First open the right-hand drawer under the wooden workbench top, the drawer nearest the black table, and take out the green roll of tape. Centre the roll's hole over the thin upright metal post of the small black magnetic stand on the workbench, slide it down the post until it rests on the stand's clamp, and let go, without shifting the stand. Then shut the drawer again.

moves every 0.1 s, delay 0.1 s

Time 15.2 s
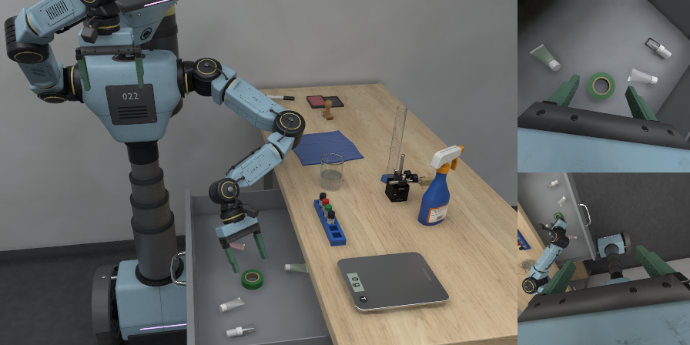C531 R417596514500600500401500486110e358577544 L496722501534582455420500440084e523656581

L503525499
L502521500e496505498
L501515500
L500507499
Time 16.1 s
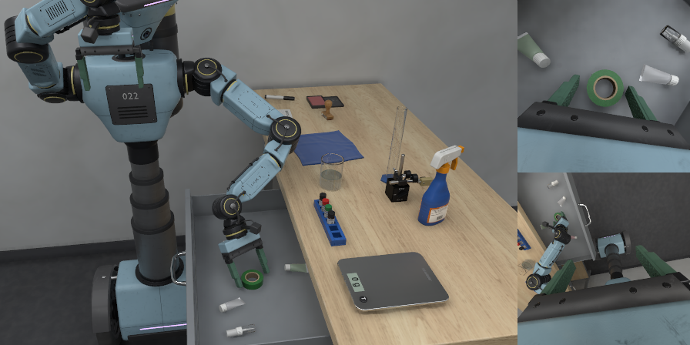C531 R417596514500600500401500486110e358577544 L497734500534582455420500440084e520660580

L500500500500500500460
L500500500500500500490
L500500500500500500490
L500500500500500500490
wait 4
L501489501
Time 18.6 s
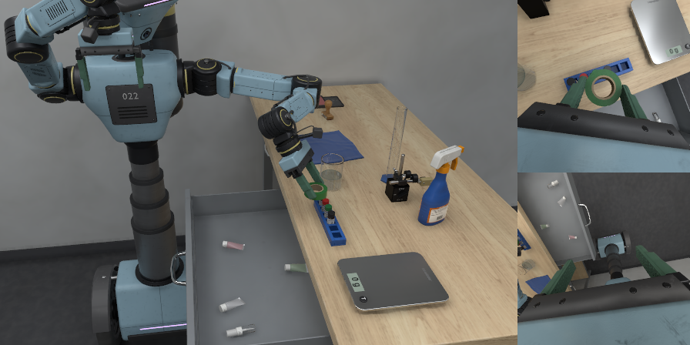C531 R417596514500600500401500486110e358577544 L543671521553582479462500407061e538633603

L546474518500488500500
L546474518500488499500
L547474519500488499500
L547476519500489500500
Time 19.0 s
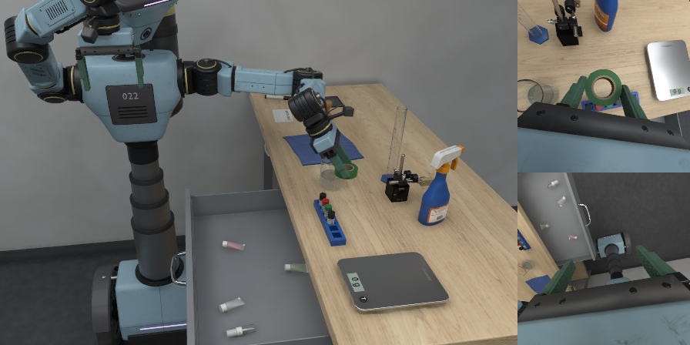C531 R417596514500600500401500486110e358577544 L564659529556582489480500402061e539630608

L548478519500488500500
Re501500500 L548480520500487499500e500492498
L547484521500487499500
L545491523500485499500
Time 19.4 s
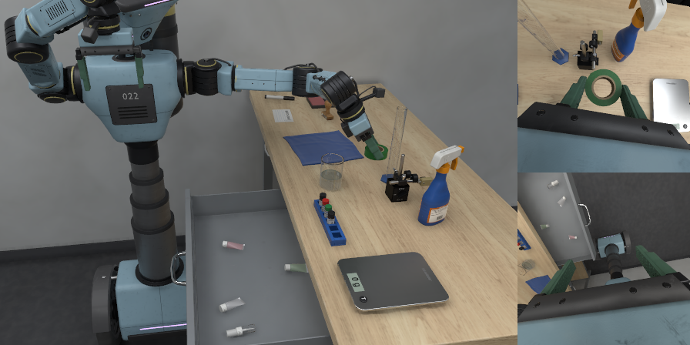C531 R417596514500600500401500486110e358577544 L585650538556583500499500400061e539627609

L540501524500484499500
L533511522500487499500
L525517519500490499500
L518514513500494499500
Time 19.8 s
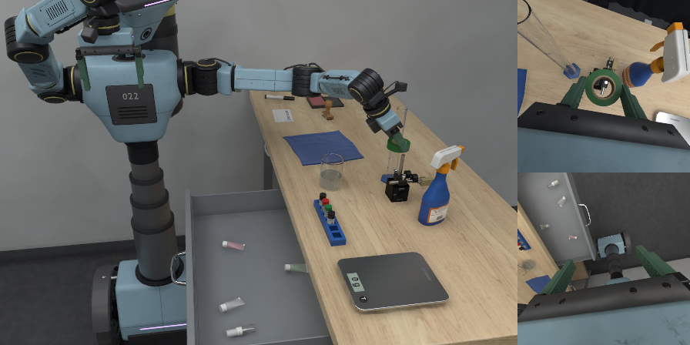C531 R417596514500600500401500486110e358577544 L602652549555583511520500402061e539626607

L513508508
L506504503
hold
hold
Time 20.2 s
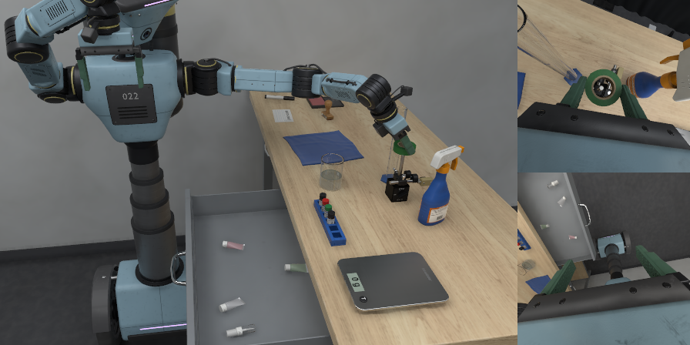C531 R417596514500600500401500486110e358577544 L606655552555582513524500403061e539627607

hold
L500500500
L500501500
L500503500
L501505500
L501506501
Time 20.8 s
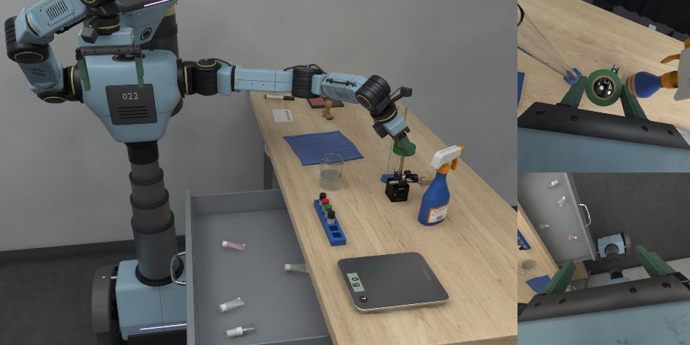C531 R417596514500600500401500486110e358577544 L606656552555582513523500403061e539627607

L500505501
L500505501
L500505500
L500505500
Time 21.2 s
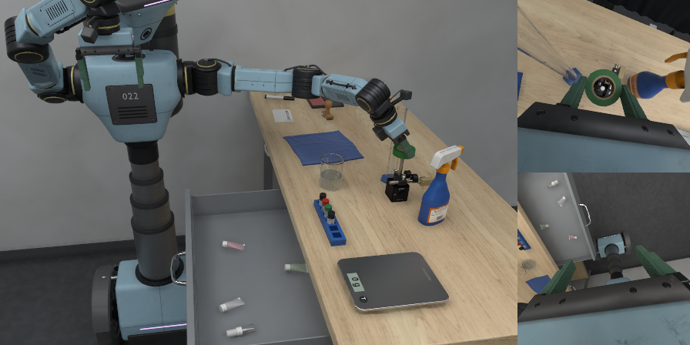C531 R417596514500600500401500486110e358577544 L607658552555582513523500403061e539628608

L500505500
L500505501
L500505501
L500505501
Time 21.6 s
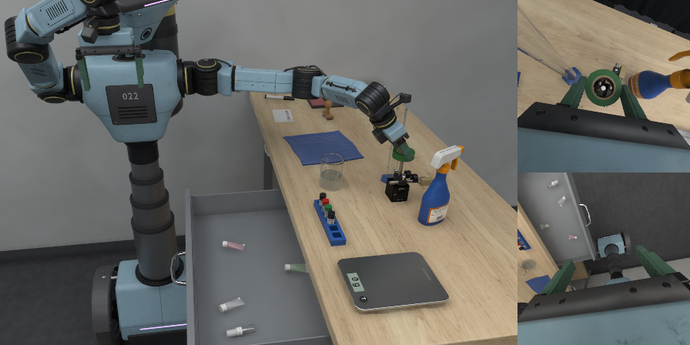C531 R417596514500600500401500486110e358577544 L607661552555582513523500403061e539628609

L500506500
L500506500
L500505500
L500505501
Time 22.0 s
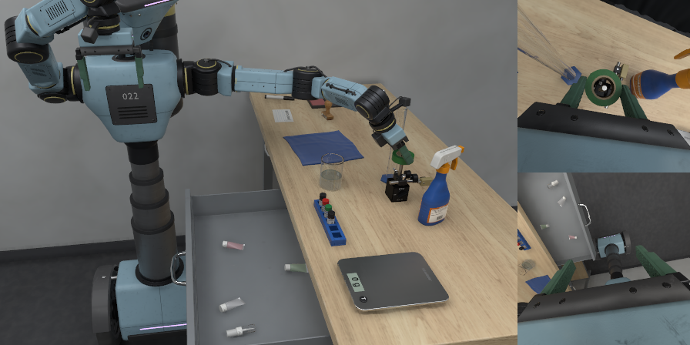C531 R417596514500600500401500486110e358577544 L607663552555582513523500403061e539629609

L500505501
L500505500
L500505500
L501505500
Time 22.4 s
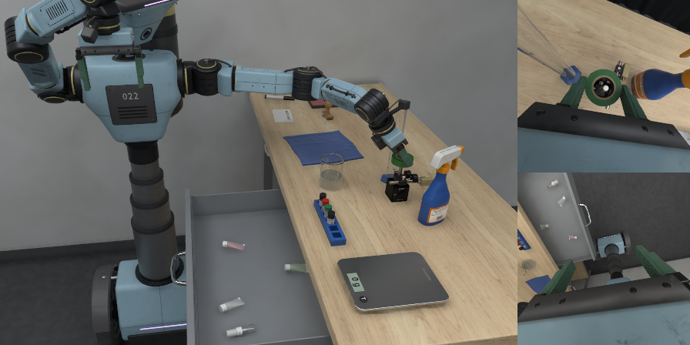C531 R417596514500600500401500486110e358577544 L607666552555582513524500403061e539629610

L501505501
L500505501
L500505501
L500505500
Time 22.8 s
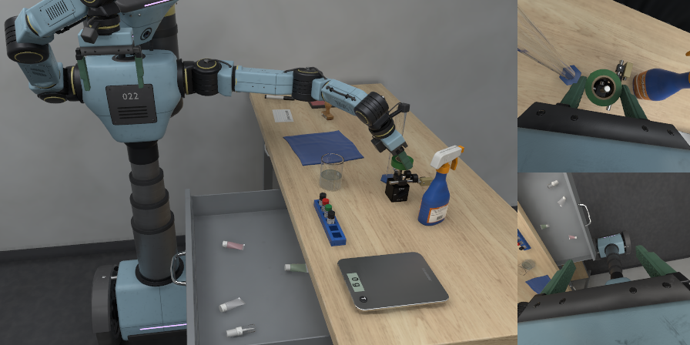C531 R417596514500600500401500486110e358577544 L607668553555582513523500403061e539630610

L499505500
L499506499
L500506500
L500505500
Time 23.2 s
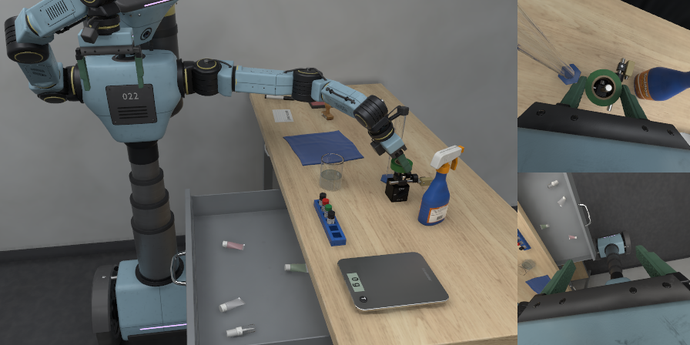C531 R417596514500600500401500486110e358577544 L607670553555582513523500403061e539630610

L500505500
L500505500
L500505500
L500500500
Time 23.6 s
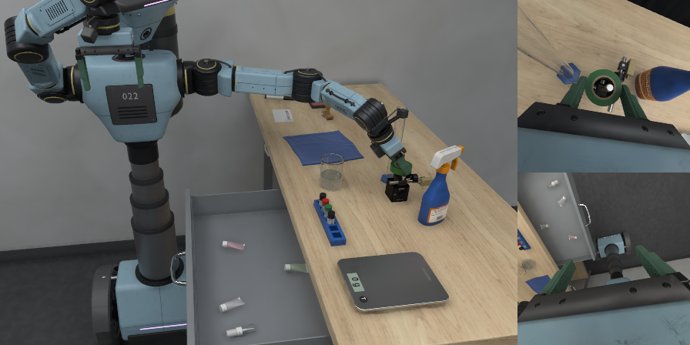C531 R416596514500600500401500486110e358577544 L607672553556582513524499403061e539631611

hold
hold
hold
hold
hold
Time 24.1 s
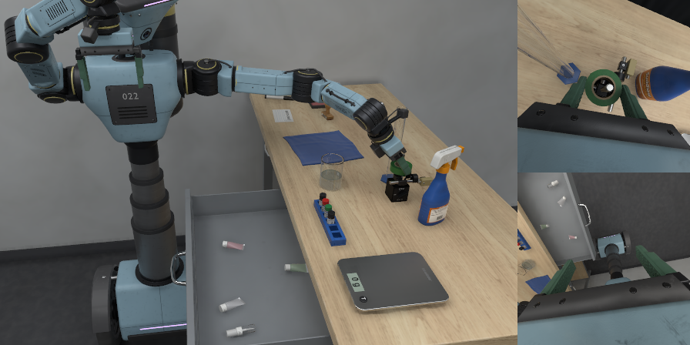C531 R416596514500600500401500486110e358577544 L607672553555582513523500403061e539631610

L500500500500500500523
hold
hold
hold
L499499500
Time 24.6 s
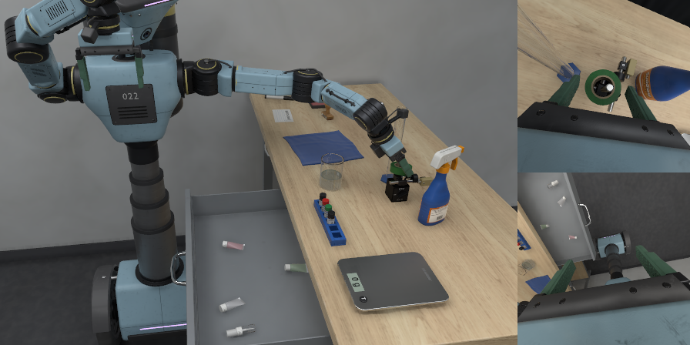C531 R417596514500600500401500486110e358577544 L607672553555582513523500403084e539631610

L494493499501500500500
L485486496
L471484491501502500500
L460485487503504499503
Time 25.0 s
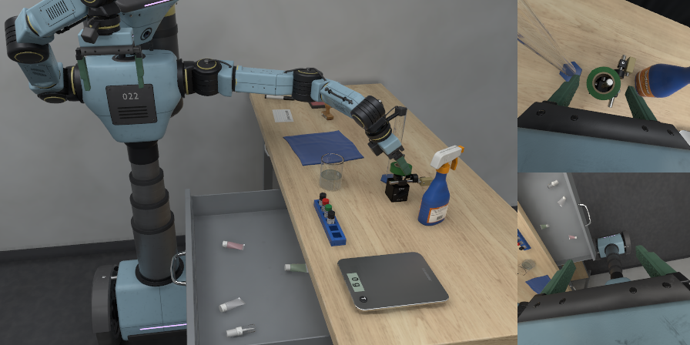C531 R417596514500600500401500486110e358577544 L604669552555582514523501403084e539630611

L454490485504505499500
L450495484504506499494
L448499484505507499500
L448501484506508499500
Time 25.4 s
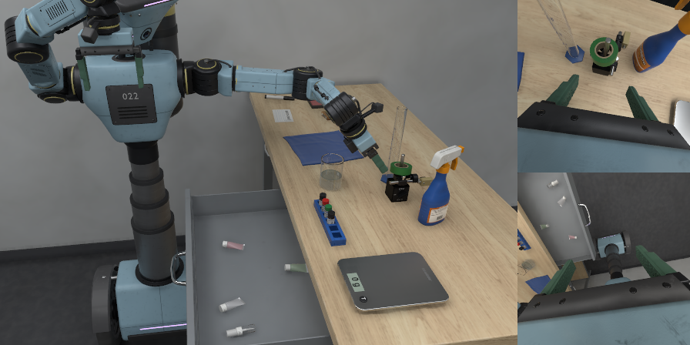C531 R417596514500600500401500486110e358577544 L584664546558580513516505401081e539630612

L448503485507509499500
L450504485507510499495
L451505485507511499500e496503480
L451507485507511499497e495496477
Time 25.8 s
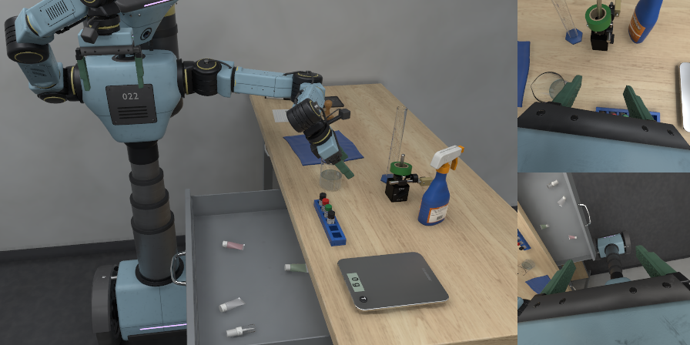C531 R417596514500600500401500486110e358577544 L561665539562578512502514401076e538632606

L451507485508512498500e494487474
Re498499500 L450507485509513498496e491481470
Re500500501 L450507485509513498500e488480467
L450508486509514498495e485482466
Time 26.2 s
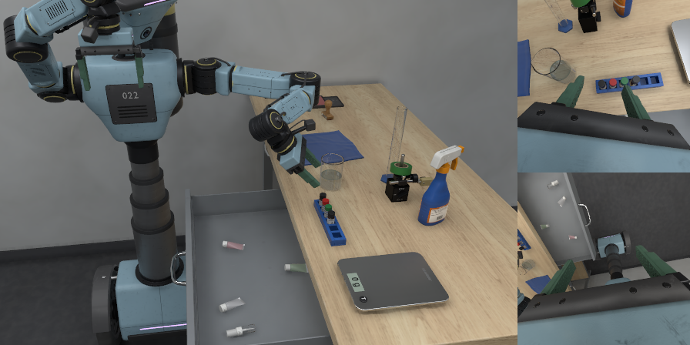C531 R417596514500600500401500486110e358576544 L539668532566574509484526405069e535627594

L450509486510514498500e481486463
L450510485510515498496e477489461
L449511484510515498500e473486460
L450513485510515498495e467482460
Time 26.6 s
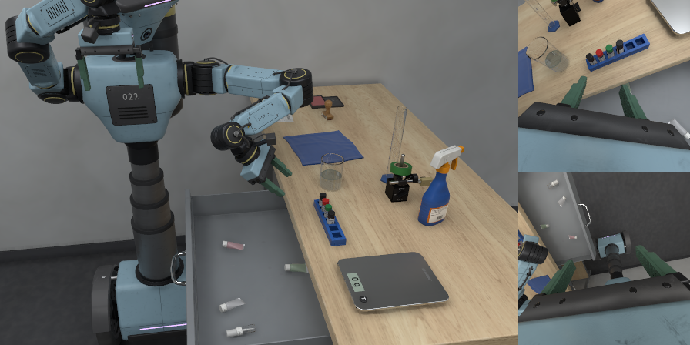C531 R417596514500600500401500486110e358577544 L517672525571570505466540415060e527621578

L451513485510515498500e461479461
L451513486510515498496e456480463
L452514485510515498500
L452516483510515498496e457503468
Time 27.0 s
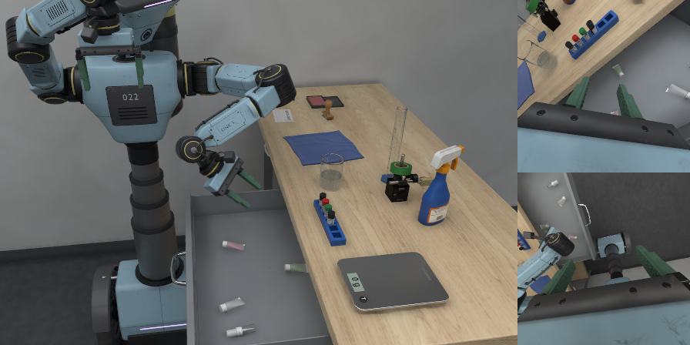C531 R417596514500600500401500486110e358577544 L495677519574567499450554433051e510612560

L452519482510515498500
L452520482509515498496
L453522482509515498500
L454522480508514498496
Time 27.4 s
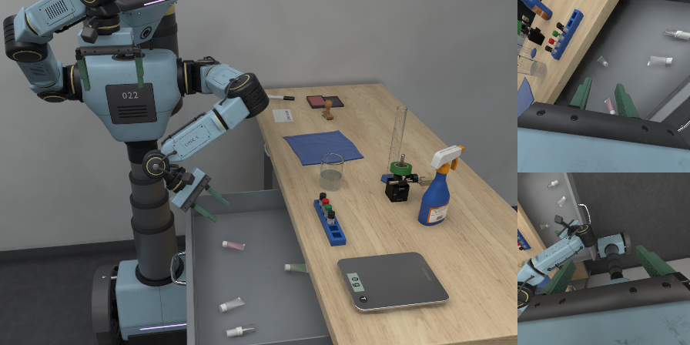C531 R416596514500600500401500486110e358576544 L473685511576565492439565455043e491616547

L456525481508513498500
L457528482508513498500
L460532485507512498500
L464536489506511499497
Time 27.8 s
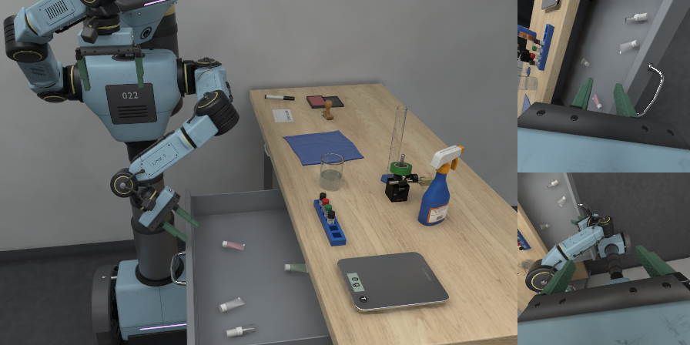C531 R417596514500600500401500486110e358576544 L453697503576564485435572477039e470626541

L472542493504508499500
L482546497502505500500e472532503
L495542497501503500500
L505535496
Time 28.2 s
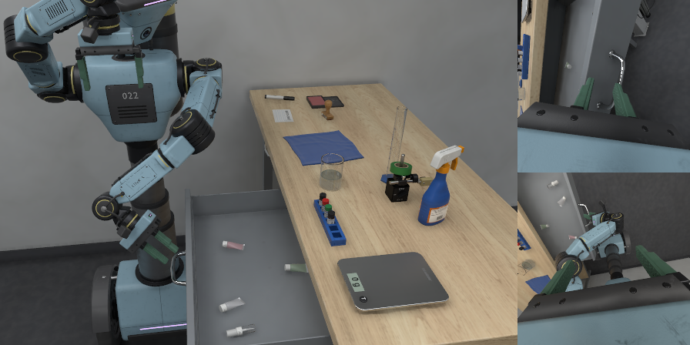C531 R416596514500600500401500486110e358577544 L440715499575564481434575490036e455640541

L510524495
L510515496
L507508498
hold
